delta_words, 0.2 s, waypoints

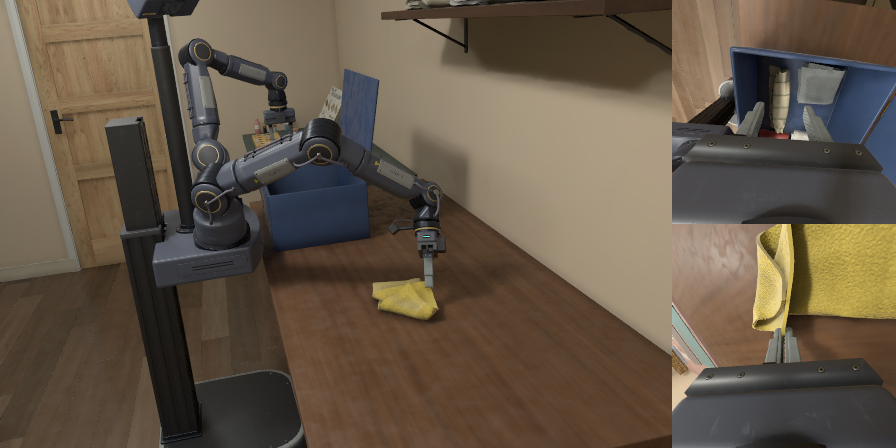R 181 653 1354, -6 84 -54, 14 55 82, 3. L -237 439 2201, 0 100 0, 97 0 22, 56. Base. Camera 711, -3 33 94, 100 8 0

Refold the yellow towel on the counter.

R left 5 up 28 near 5 tipaway 8 cw 6 tipright 2 close 1 L right 0 tipaway 0 B500500500
